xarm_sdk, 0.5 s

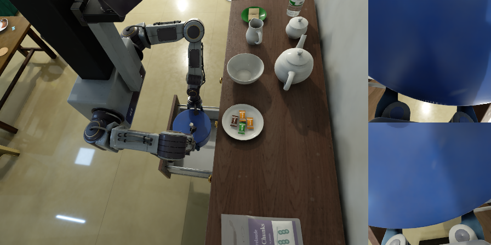R 283 -106 561, 0 22 -98, 100 -1 -1, 72. L 286 97 560, -1 -23 -97, -100 1 1, 72. Base. Camera 459 -446 1605, -19 41 -89, 98 15 -14
right.set_servo_cartesian([283.2, -105.7, 561.0, -179.7, -12.7, 89.5])
right.set_gripper_position(850)
left.set_servo_cartesian([285.9, 96.6, 560.3, 179.5, -13.2, -90.6])
left.set_gripper_position(850)
base.move(0.0, 0.0, 0.0)

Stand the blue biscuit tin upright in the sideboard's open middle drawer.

right.set_servo_cartesian([292.2, -97.1, 459.9, -180.0, -13.8, 89.7])
left.set_servo_cartesian([295.8, 88.2, 460.5, 179.9, -14.3, -90.5])
base.move(0.1, -0.1, 0.0)
